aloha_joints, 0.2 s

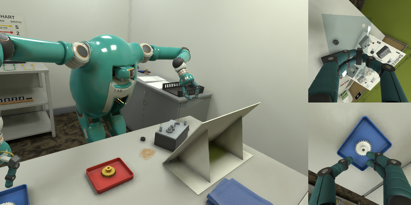R joints 54 102 -64 73 -68 65 -136, 387 -657 73, -1 0 -100, 49 -87 0, 32, tips 0 -25 145, 12 24 146, -12 24 147. L joints 64 88 -47 141 -135 62 93, 487 230 187, 69 -17 -70, 72 25 64, 8, tips 0 12 145, 12 -13 146, -12 -13 146. Torso joints 430. Base. Camera 936 -712 519, -58 74 -35, 76 64 9
[1.109, 1.543, -0.826, 2.453, -2.361, 1.080, 1.623, 0.07, 0.000, 0.012, 0.145, 0.012, -0.013, 0.146, -0.012, -0.013, 0.146, 0.939, 1.778, -1.111, 1.268, -1.183, 1.136, -2.378, 0.25, 0.000, -0.025, 0.145, 0.012, 0.024, 0.146, -0.012, 0.024, 0.147, 0.430, 0.000, 0.000, 0.000]

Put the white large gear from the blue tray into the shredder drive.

[1.110, 1.546, -0.824, 2.455, -2.359, 1.080, 1.624, 0.00, 0.000, -0.003, 0.138, 0.012, 0.002, 0.139, -0.012, 0.001, 0.140, 1.010, 1.720, -1.204, 1.209, -1.190, 1.104, -2.390, 0.25, 0.000, -0.025, 0.145, 0.012, 0.024, 0.146, -0.012, 0.023, 0.147, 0.430, 0.000, 0.000, 0.000]
